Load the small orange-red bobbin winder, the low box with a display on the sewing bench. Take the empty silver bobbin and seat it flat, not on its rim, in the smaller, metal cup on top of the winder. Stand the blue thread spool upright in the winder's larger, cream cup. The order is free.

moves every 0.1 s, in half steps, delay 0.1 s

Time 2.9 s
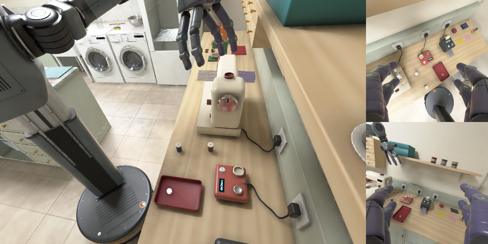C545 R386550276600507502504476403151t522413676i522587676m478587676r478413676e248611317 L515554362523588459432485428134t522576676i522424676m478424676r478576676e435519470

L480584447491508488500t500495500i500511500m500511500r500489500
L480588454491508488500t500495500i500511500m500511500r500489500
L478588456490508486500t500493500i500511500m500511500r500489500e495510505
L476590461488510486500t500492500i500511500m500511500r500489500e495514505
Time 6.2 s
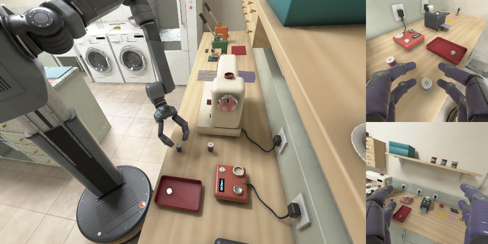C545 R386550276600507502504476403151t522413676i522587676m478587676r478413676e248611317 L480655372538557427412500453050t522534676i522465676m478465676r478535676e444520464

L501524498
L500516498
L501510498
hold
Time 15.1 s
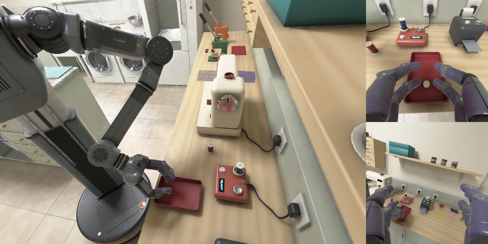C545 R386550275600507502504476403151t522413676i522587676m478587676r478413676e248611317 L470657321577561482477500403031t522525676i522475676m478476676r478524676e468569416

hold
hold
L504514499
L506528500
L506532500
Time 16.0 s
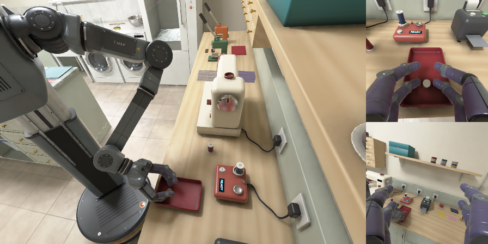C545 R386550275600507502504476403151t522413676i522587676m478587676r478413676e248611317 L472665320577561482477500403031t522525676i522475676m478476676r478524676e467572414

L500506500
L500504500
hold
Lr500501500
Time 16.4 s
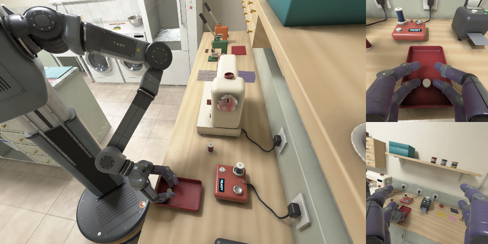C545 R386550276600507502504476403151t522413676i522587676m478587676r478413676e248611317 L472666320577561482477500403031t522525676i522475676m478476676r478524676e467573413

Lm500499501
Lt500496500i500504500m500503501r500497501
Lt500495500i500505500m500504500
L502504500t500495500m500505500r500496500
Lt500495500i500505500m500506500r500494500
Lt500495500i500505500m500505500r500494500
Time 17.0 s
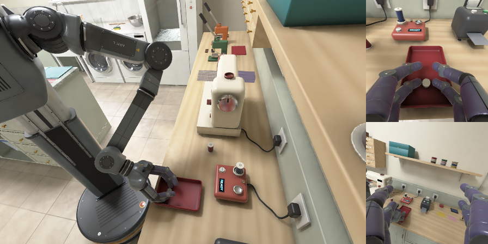C545 R386550276600507502504476403151t522413676i522587676m478587676r478413676e248611317 L472666320577561482477500403021t522520676i522480676m478479676r478522676e467573413

Lm500505500
Lt500497499i500504499m500505498r500496498
Lt500495498i500507497m500509497r500491497
L502502501t500500501i500501500m500503499r500497499
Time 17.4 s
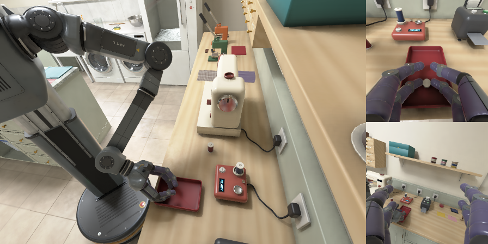C545 R386550276600507502504476403151t522413676i522587676m478587676r478413676e248611317 L472666320577561482477500403011t522515676i522485675m478482676r478518676e467573413

L500490502t500501501i500499501m500503500r500497500
L502474500m500503500r500497500
L503462497t500501500m500504500r500496500
L504462499m500505499r500495499e508478506
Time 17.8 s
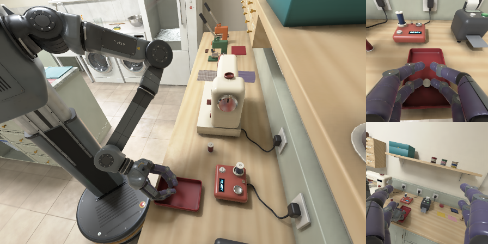C545 R386550275600507502504476403151t522413676i522587676m478587676r478413676e248611317 L473663320577561482477500403011t522515676i522485676m478482676r478518677e468572414

L502470501
L504480499m500506499
Lr500494498
Lm500506498
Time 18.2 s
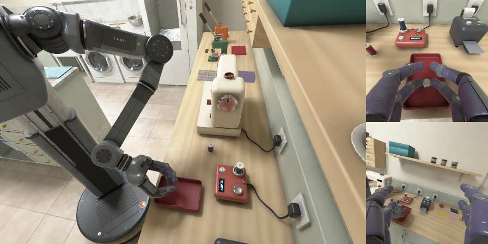C545 R386550276600507502504476403151t522413676i522587676m478587676r478413676e248611317 L473657320577561482477500403011t522515676i522485676m478482677r478518677e469568416

Lm500507498r500493498
Lm500507497
L502498500r500492497
L518490499m500507497
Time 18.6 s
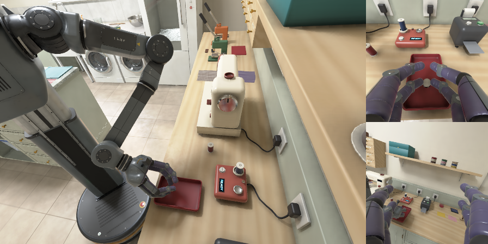C545 R386550276600507502504476403151t522413676i522587676m478587676r478413676e248611317 L473657320577561482477500403011t522515676i522485676m478483677r478518677e469568416

L541478498500502500500m500508497
L563470496500506500500r500492497
L577466495500508500500r500491497
L587468494500508502500
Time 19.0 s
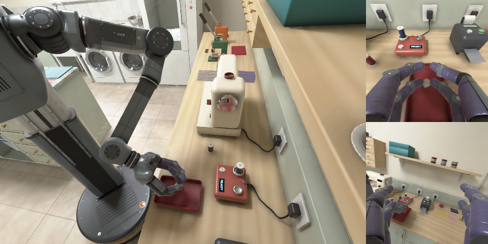C545 R386550275600507502504476403151t522413676i522587676m478587676r478413676e248611317 L484652319577561480475500403011t522516676i522485676m478483677r478517677e470563419

L592470495500508500500m500509496
L594478497500510500500r500490496
L594484495500510500500m500510496
L594494495500510500500
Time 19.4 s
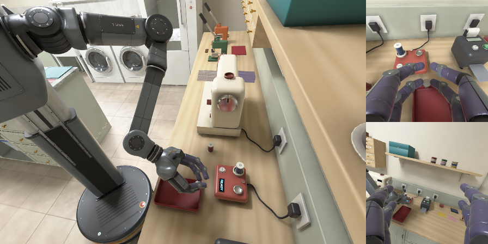C545 R386550275600507502504476403151t522413676i522587676m478587676r478413676e248611317 L505646318575561475468500405011t522516676i522485676m478483676r478517676e470555426

L596498494500508500500r500490496
L594502495500508500500m500511496
L587506494r500489496
L575506495498504500500
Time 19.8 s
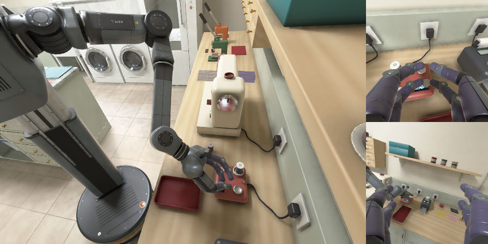C545 R386550276600507502504476403151t522413676i522587676m478587676r478413676e248611317 L526646316573562471463501407011t522516676i522485676m478483676r478517676e470552428

L561506497m500512496
L545506499
L529506499r500488496
L514504498m500513496
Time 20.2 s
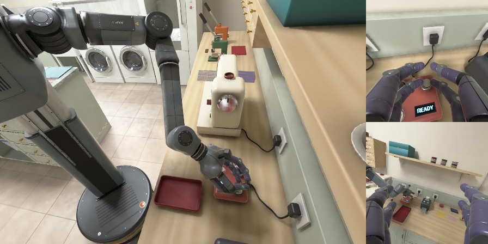C545 R386550276600507502504476403151t522413676i522587676m478587676r478413676e248611317 L538648315573562470462500408011t522516676i522485676m478483676r478517676e470553426

Lm500513495
L500500500
Lm500513495r500487495
Lm500514495
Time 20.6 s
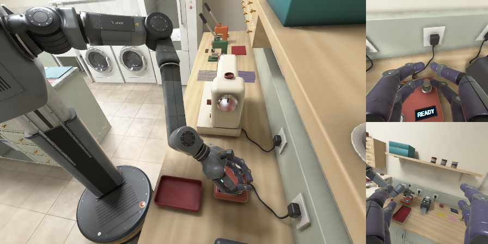C545 R386550275600507502504476403151t522413676i522587676m478587676r478413676e248611317 L539648315573562470462500408011t522516676i522485676m478483676r478517676e470553425

L500500500
Lr500486495
L500508500
L499520502
L497524503m500515495
L498520500r500485494
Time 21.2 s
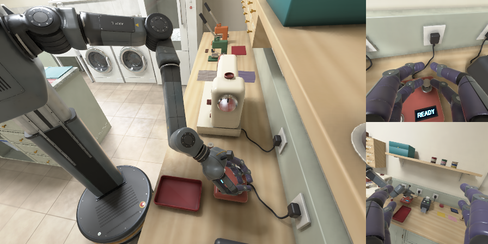C545 R386550276600507502504476403151t522413676i522587676m478587676r478413676e248611317 L539650315573562470462500408011t522516676i522485676m478483676r478517676e470554425

L500516500m500515494
L498514500
L498510500r500484494
L500506502m500515494
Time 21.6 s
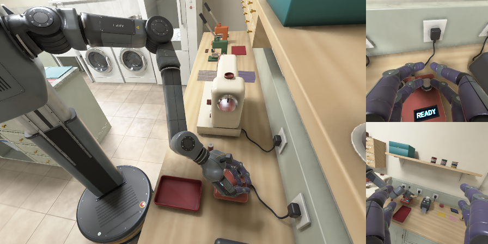C545 R386550275600507502504476403151t522413676i522587676m478587676r478413676e248611317 L539654315573562470462500408011t522516676i522485676m478483676r478517676e470556423

Lm500516494
hold
Lr500483494
Lr500483493
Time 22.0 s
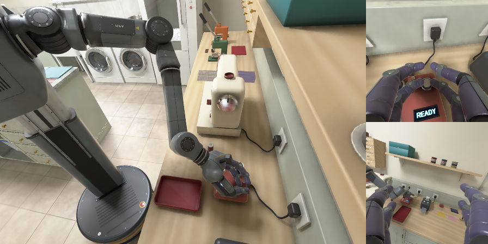C545 R386550276600507502504476403151t522413676i522587676m478587676r478413676e248611317 L539655315573561470462500408011t522516676i522485676m478484676r478517676e470556423

Lt500503500i500496500m500513494r500486494
Lt500508500i500491500m500507495r500491494
Li500492500m500505495r500493494
L500502500m500504495r500493495
Lm500503497r500495496
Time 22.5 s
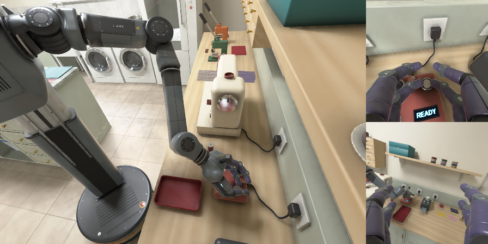C545 R386550275600507502504476403151t522413676i522587676m478587676r478413676e248611317 L539655315573562470462500408026t522523676i522478676m478483674r478517674e470556423

Lm500503498r500496498
Lm500502499r500498499
Lm500501500r500499500
Lm500501500r500500501
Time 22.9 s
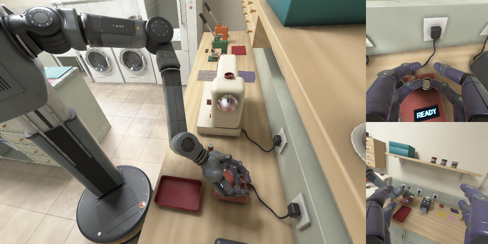C545 R386550276600507502504476403151t522413676i522587676m478587676r478413676e248611317 L539655315573562470462500408028t522523676i522477676m478481673r478517673e470556423

Lm500500501r500501501
Lm500499501r500502501
Lm500499501r500503501
Lm500498501r500503502
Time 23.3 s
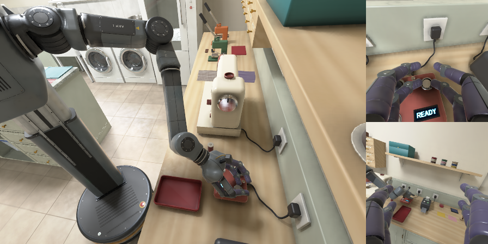C545 R386550276600507502504476403151t522413676i522587676m478587676r478413676e248611317 L539655315573562470462500408028t522523676i522477676m478480674r478519674e470556423

Lm500497501r500504502
Lm500497501
hold
hold
L489478505t500507500i500493500m500492501r500508500
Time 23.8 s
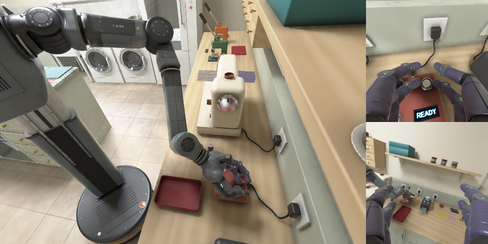C545 R386550276600507502504476403151t522413676i522587676m478587676r478413676e248611317 L539655315573562470462500408028t522523676i522477676m478477675r478523676e470556423

L476458510t500516500i500484500m500484500r500516500
L461444516t500523500i500477500m500477500r500523500
L446440522t500526500i500473500m500473500r500527500
L438442524t500526500i500472500m500472500r500528500
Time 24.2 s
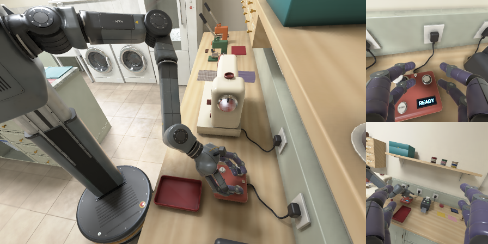C545 R386550275600507502504476403151t522413676i522587676m478587676r478413676e248611317 L532646318573562470462500408064t522542676i522459676m478460676r478540676e470552428

L433450527t500527500i500472500m500472500r500528500
L431460528t500523500i500472500m500472500r500528500
L432466525t500524499i500475499m500474499r500526499
L440472524m500483499
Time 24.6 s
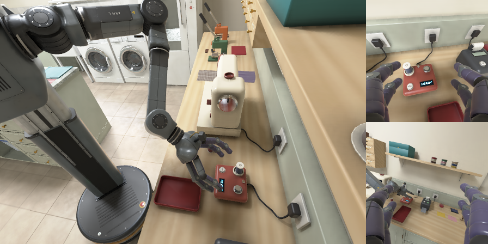C545 R386550276600507502504476403151t522413676i522587676m478587676r478413676e248611317 L517635324573561470461500408131t522575677i522424677m478425677r478575677e466544438

L450478521
L464484513t500503500
L477490508
hold
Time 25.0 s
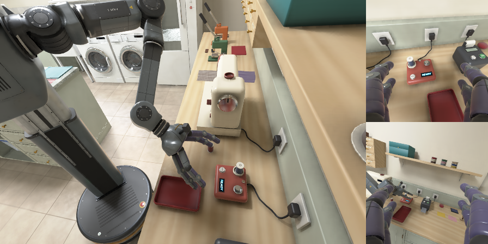C545 R386550276600507502504476403151t522413676i522587676m478587676r478413676e248611317 L507630328573561470462500408151t522588676i522413676m478412676r478588676e464539443

L498500500
Lt500499500
hold
L502500500t500495500i500505500m500505500r500495500
L513510495t500495500i500506500m500506500r500494500
L526522489t500495500i500506500r500495500
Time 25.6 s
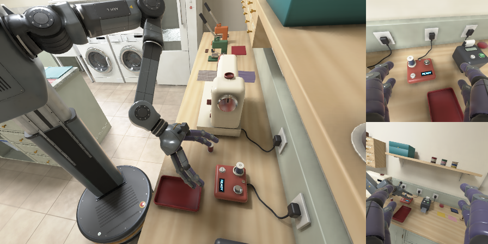C545 R386550276600507502504476403151t522413676i522587676m478587676r478413676e248611317 L507630329573562470462500408151t522586676i522414676m478413676r478587676e464539443

L537532484t500497500i500505500m500505500r500495500
L545538482t500497500i500505500m500505500r500495500
L547542482t500497500i500505500m500505500r500495500
L547542482t500497500i500505500m500505500r500495500
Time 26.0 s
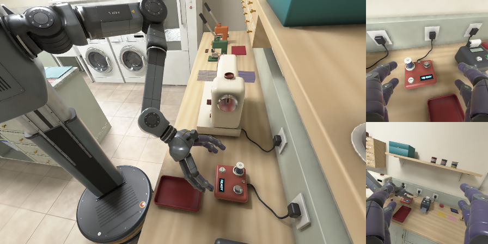C545 R386550275600507502504476403151t522413676i522587676m478587676r478413676e248611317 L515637325573562470462500408139t522580676i522422676m478421676r478579676e466543439

L547540482t500497500i500505500m500505500r500495500
L545540482t500497500i500505500m500505500r500495500e512520468
L541538483t500497500i500505500m500505500r500495500
L537530484t500496500i500505500m500505500r500495500
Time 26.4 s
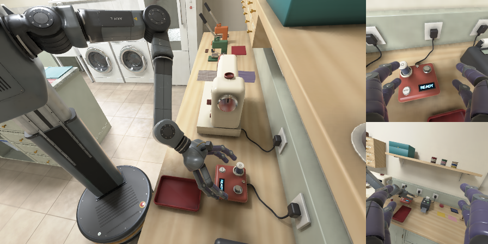C545 R386550276600507502504476403151t522413676i522587676m478587676r478413676e248611317 L525647321573562470462500408129t522576676i522428676m478427676r478573676e469549432

L529528491t500496500i500505500m500505500r500495500
L523522492t500496500i500505500m500505500r500495500
L515516494t500496500i500505500m500505500r500495500
L512516497t500496500i500506500m500506500r500495500
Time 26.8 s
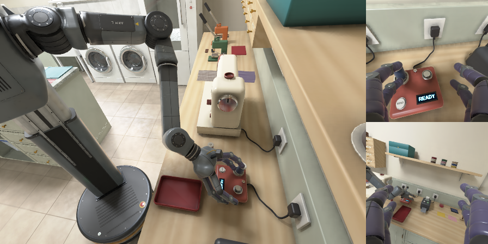C545 R386550276600507502504476403151t522413676i522587676m478587676r478413676e248611317 L533652318573561470462500408118t522571676i522434676m478432675r478567676e470553427

L512516497t500496500i500506500m500507501r500495500
Lt500496500i500506501m500507501r500495500
Lt500496500i500506501m500508501r500495500
Lt500496500i500506501r500495500
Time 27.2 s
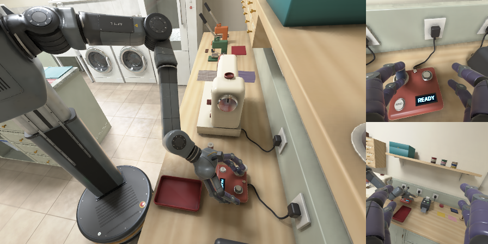C545 R385550276600507502504476403151t522413676i522587676m478587676r478413676e248611317 L533653318574561472463502407107t522566676i522440675m478436675r478561676e470554425

Lt500495500i500505500m500508501r500495500
Lt500495500i500505500m500507501r500495500
Lt500496500i500505500m500506500r500495500
Lt500496500i500505500m500505500r500495500
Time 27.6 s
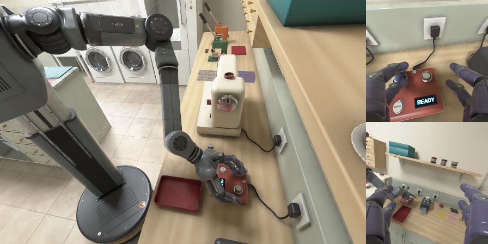C545 R386550275600507502504476403151t522413676i522587676m478587676r478413676e248611317 L534654317574561471462502407093t522561676i522448676m478444676r478556676e470554425

L499504504t500496500i500505500m500505500r500495500
Lt500495500i500505500m500505500r500495500
Lt500495500i500505500m500505500r500495500
Lt500495500i500505500m500505500r500495500
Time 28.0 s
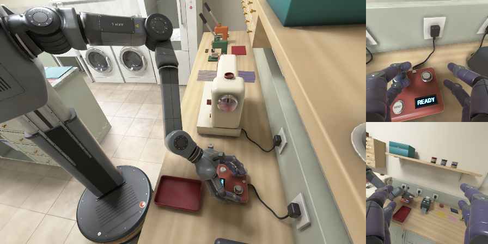C545 R386550276600507502504476403151t522413676i522587676m478587676r478413676e248611317 L534654317573561470462501408081t522556676i522455676m478450676r478550676e470554425

Lt500495500i500505500m500505500r500495500
Lt500495500i500505500m500505500r500495500
Lt500495500i500504500m500505500r500495500
L500500500t500495500i500504500m500505500r500495500
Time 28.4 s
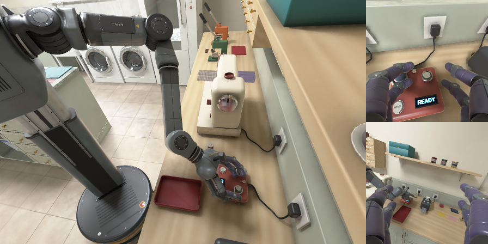C545 R386550276600507502504476403151t522413676i522587676m478587676r478413676e248611317 L534654318573562470462500408069t522550676i522461676m478455676r478545676e470554425

L500500500t500495500i500504500m500505500r500495500
Lt500495500i500504500m500505500r500495500
Lt500495500i500504500m500505500r500495500
Lt500495500i500504500m500505500r500495500
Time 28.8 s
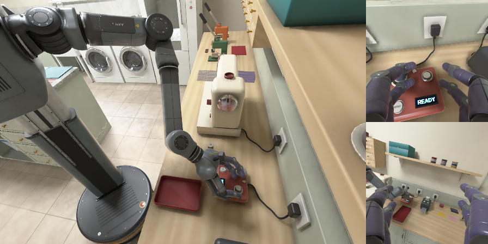C545 R386550275600507502504476403151t522413676i522587676m478587676r478413676e248611317 L534654318573562470462500408059t522543676i522466676m478461676r478539676e470554425

Lt500495500i500504500m500505500r500495500
Lt500495500i500504500m500505500r500495500
Lt500494500i500504500m500505500r500495500
Lt500494500i500504500m500505500r500495500
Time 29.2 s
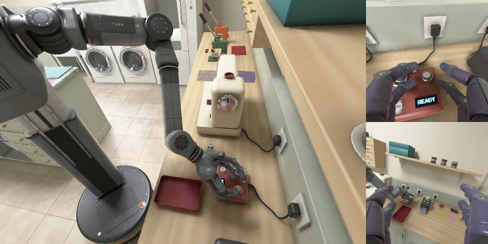C545 R386550276600507502504476403151t522413676i522587676m478587676r478413676e248611317 L534654318573562470462500408048t522537676i522470675m478467676r478533676e470554425

Lt500494500i500504500m500505500r500495500
Lt500494500i500504500m500505500r500495500
Lt500494500i500504500m500505500r500495500
Lt500494500i500504500m500505500r500495500
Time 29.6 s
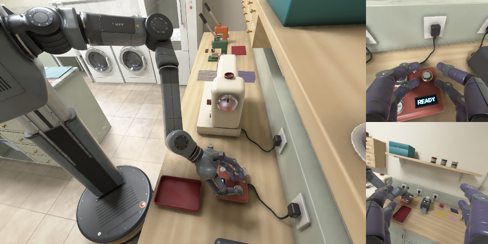C545 R386550276600507502504476403151t522413676i522587676m478587676r478413676e248611317 L534654318573562470462500408036t522530676i522475675m478472676r478528676e470554425

Lt500494500i500504500m500504500r500495500
Lt500494500i500504500m500504500r500495500
Lt500494500i500504500m500504500r500495500
Lt500494500i500504500m500504500r500495500
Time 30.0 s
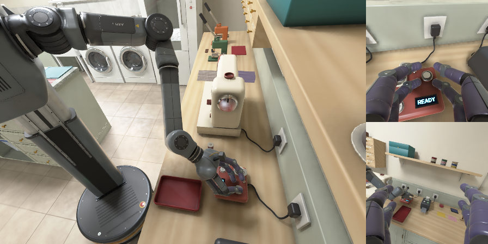C545 R386550275600507502504476403151t522413676i522587676m478587676r478413676e248611317 L534654318573562470462500408024t522522676i522479675m478478676r478522676e470554425

Lt500494500i500504500m500504500r500495500
Lt500494500i500504500m500504500r500495500
Lt500494500i500504500m500504500r500495500
Lt500494500i500504500m500505500r500495500
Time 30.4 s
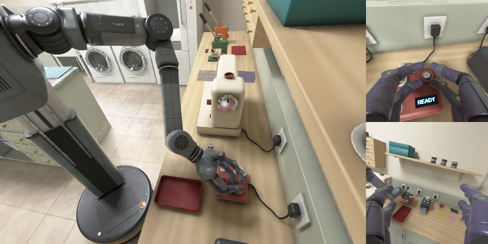C545 R386550276600507502504476403151t522413676i522587676m478587676r478413676e248611317 L534654318573562470462500408012t522515676i522484675m478482676r478516676e470554425

Lt500494500i500504500m500505500r500495500
Lt500494500i500504500m500505500r500495500
Lt500496500i500504500m500505500r500495500
L502500500i500504500m500505500r500495500
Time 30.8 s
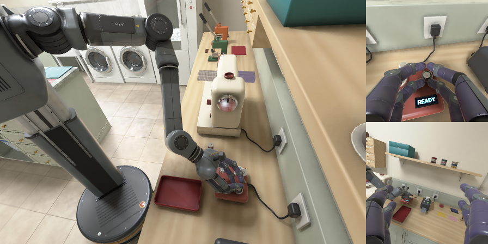C545 R386550276600507502504476403151t522413676i522587676m478587676r478413676e248611317 L534654318573562470462500408000t522507676i522488676m478487676r478510676e470554425

L506500499i500505500m500505500
L507500496t500498499i500502499m500501499r500498499
L505500497t500495497i500506497m500505497r500494497
L505500497t500494497i500508496m500508496r500491496
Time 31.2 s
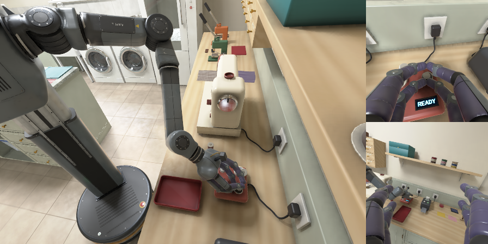C545 R386550276600507502504476403151t522413676i522587676m478587676r478413676e248611317 L535655317573562470462500408000t522507677i522490676m478491676r478508677e470554425

Lt500493497i500510496m500510496r500490496
L503500497
Lt500494498i500508497m500508497r500492497
Lt500493497
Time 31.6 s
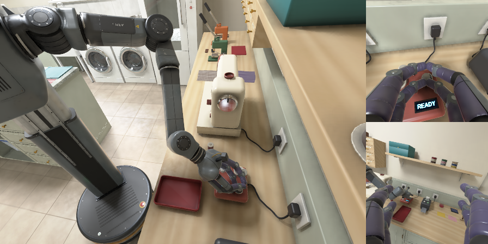C545 R386550276600507502504476403151t522413676i522587676m478587676r478413676e248611317 L536655317573562470462500408000t522505676i522491676m478491675r478506676e470555424

hold
hold
L499482504
L494464508500496500500t500498498i500504498m500503498r500497498
